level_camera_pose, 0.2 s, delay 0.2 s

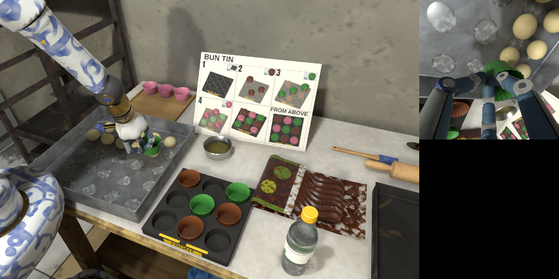R -224 606 692, 14 96 24, 50 -28 82, 1, tips 0 -12 146, 6 3 146, -6 3 146. Base. Camera 706, -2 64 77, 100 3 0
R444651423514596524550472582001t500500500i500500500m500500500 B500500500

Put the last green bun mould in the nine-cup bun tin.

R451651398513597521550475583000t500506497i492495495m508496495
